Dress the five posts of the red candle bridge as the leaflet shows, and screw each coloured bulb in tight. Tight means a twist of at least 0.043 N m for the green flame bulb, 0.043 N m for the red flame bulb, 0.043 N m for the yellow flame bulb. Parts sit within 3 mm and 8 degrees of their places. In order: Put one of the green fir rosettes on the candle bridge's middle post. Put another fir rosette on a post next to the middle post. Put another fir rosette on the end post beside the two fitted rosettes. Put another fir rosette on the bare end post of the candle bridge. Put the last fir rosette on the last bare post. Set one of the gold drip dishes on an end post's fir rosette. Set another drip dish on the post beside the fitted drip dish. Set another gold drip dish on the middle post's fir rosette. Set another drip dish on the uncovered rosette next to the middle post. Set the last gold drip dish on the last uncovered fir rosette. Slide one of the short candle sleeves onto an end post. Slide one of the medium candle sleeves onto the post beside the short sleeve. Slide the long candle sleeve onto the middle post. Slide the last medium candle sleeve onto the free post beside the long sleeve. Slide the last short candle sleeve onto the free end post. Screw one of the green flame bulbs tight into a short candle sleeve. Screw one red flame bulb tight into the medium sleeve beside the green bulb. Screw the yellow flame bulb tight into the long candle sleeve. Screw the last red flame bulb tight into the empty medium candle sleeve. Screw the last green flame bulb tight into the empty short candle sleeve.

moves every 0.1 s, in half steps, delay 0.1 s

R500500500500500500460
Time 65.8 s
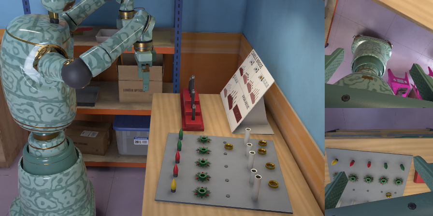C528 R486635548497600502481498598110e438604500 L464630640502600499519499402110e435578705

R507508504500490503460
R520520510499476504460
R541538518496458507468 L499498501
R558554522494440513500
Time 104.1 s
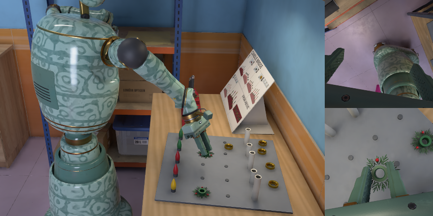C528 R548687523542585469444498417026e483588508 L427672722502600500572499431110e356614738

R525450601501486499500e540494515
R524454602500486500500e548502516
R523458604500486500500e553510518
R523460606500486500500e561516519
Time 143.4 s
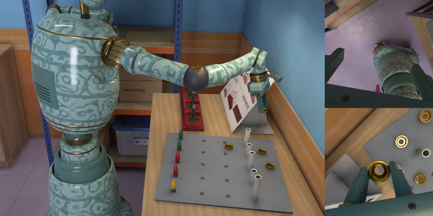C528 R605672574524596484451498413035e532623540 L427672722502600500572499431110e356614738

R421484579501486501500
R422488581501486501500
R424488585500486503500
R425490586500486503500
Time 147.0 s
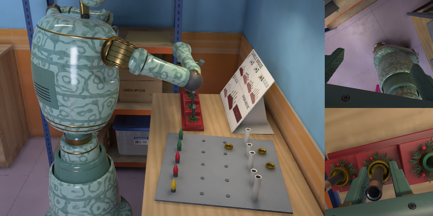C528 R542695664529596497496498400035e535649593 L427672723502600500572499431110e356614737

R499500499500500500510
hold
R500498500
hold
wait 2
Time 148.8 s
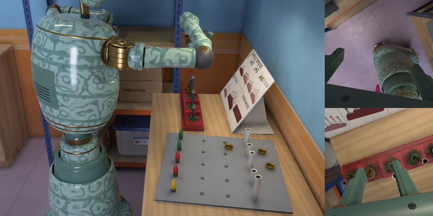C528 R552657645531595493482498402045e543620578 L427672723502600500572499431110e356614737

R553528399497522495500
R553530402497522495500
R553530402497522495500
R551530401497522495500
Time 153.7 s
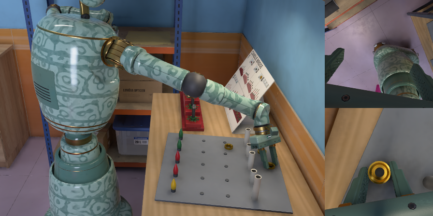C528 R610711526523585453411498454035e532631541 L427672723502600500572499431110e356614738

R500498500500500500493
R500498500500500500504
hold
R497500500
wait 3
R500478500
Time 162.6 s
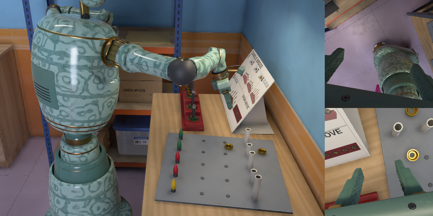C528 R580675579536593495490498401053e519611523 L427672723502600500572499431110e356614738

R573536428500508506500
R571540430500508506500
R571542432500508506500
R567548437500508506500
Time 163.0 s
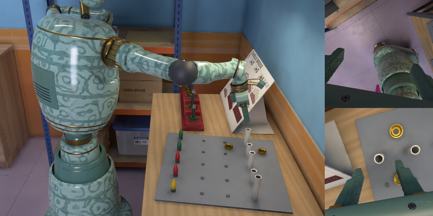C528 R596683564531595493484498401053e522614526 L427672723502600500572499431110e356614738

R561554441500508503500
R546558455500506503500
R531556471
R516546488
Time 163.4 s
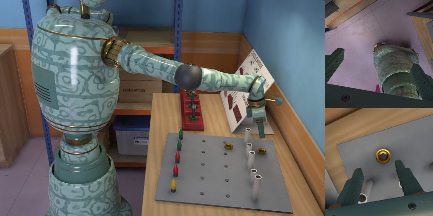C528 R607694552527596493479498402053e527621532 L427672722502600500572499431110e356614738

R505534497
R500518500
hold
hold
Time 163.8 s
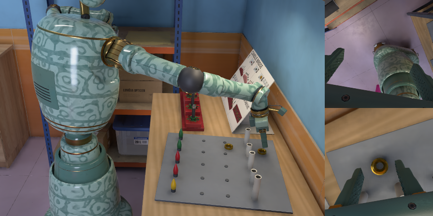C528 R609700551527596492479498402053e528623534 L427672723502600500572499431110e356614738

hold
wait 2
R499500501
R499500504
hold
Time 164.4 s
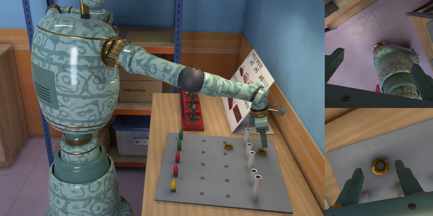C528 R609701551527596492480498402053e528623534 L427672723502600500572499431110e356614738

hold
hold
R500514500
R500530500500502500500
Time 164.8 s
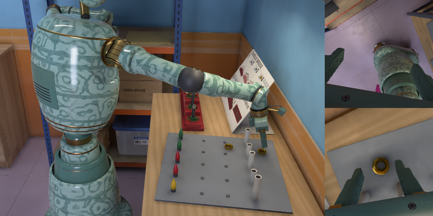C528 R609702552527596492480498402053e529623534 L427672723502600500572499431110e356614738

R500542500
R499542499
R497534500
R497522500
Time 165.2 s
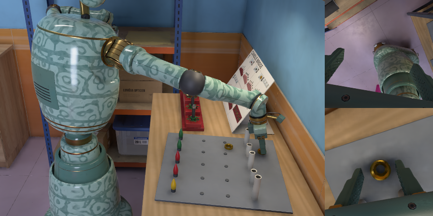C528 R609710552527596492479498402053e530627536 L427672723502600500572499431110e356614738

hold
R499502499
hold
hold
hold
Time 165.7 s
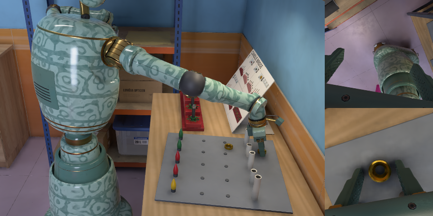C528 R609712552527596492479498402053e530628537 L427672723502600500572499431110e356614738

hold
R500498500500500500478
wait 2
R500500500500500500494
hold
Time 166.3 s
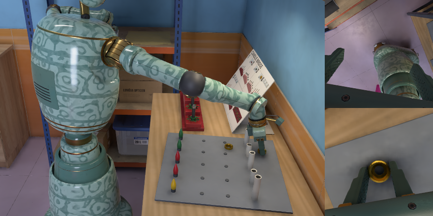C528 R609712552527596492479498402035e530628537 L427672723502600500572499431110e356614738

hold
R499476499
R497450500
R493422505
R485408514
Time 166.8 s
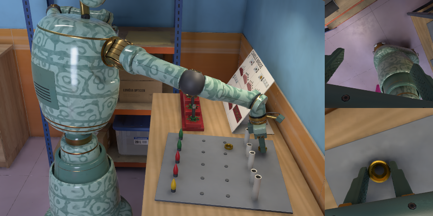C528 R608705552528596492479498402035e528623534 L427672723502600500572499431110e356614738

R472404531501496501500
R457408548
R444422560499496501500
R434436570499494501500
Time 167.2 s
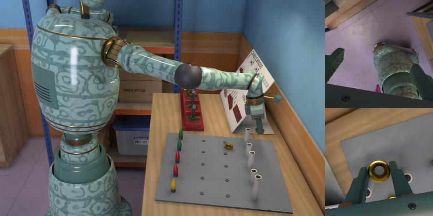C528 R602685559528596493480498402035e524615528 L427672723502600500572499431110e356614738

R429450576500494503500
R426458576500494503500
R426462579501494501500
R425464581501494501500
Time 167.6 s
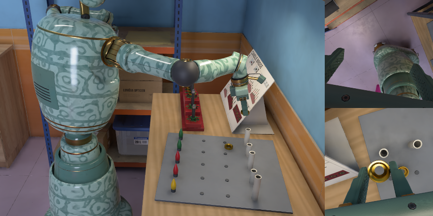C528 R587675575528596493485498401035e522612526 L427672723502600500572499431110e356614738

R422470584501494501500
R421474585500494503500
R421480585500494503500
R421484582500492503500
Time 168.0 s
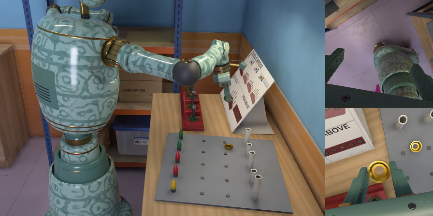C528 R571668593528596495489498401035e526616530 L427672723502600500572499431110e356614738

R421488582501492501500e534528549
R420492584500494500500e537526557
R422498584500494500500
R425506581499494501500
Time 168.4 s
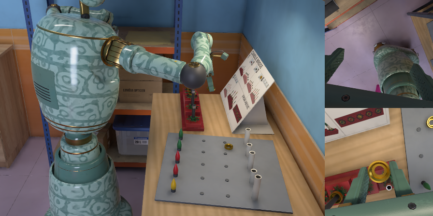C528 R555666610529596497494498400035e534622542 L427672722502600500572499431110e356614737

R437514567500494503500
R450520552
R468526533500498500500
R484526518500498500500
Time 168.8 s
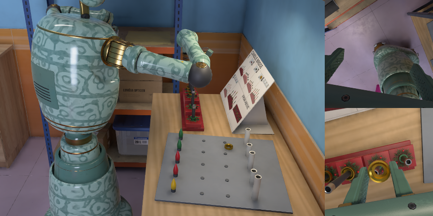C528 R543669624528596497497498400035e538627554 L427672723502600500572499431110e356614737

R495516506
hold
hold
hold
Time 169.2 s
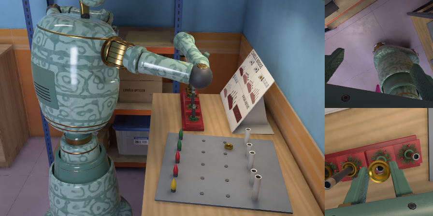C528 R542672625528596497498498400035e538628555 L427672723502600500572499431110e356614737

hold
hold
R500500497
hold
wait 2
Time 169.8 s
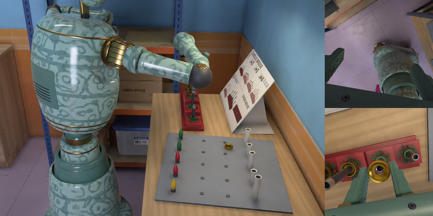C528 R542673625528596497498498400035e538628555 L427672723502600500572499431110e356614737

R499502501
R499508501
R500514500
R500522500
R499540499
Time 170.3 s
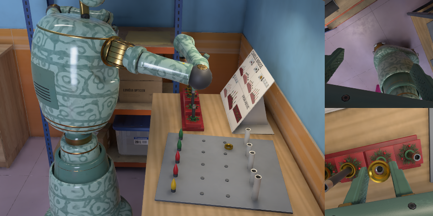C528 R542676625528596497498498400035e538630555 L427672723502600500572499431110e356614737

R500558497
R500570497
R500570497
R499558499
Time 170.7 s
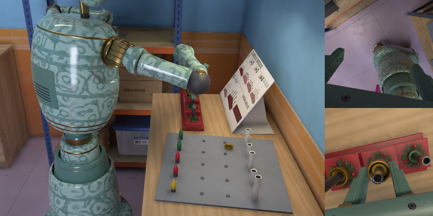C528 R542690625528596497498498400035e536635554 L427672723502600500572499431110e356614737

R499540499
R500520500
hold
hold
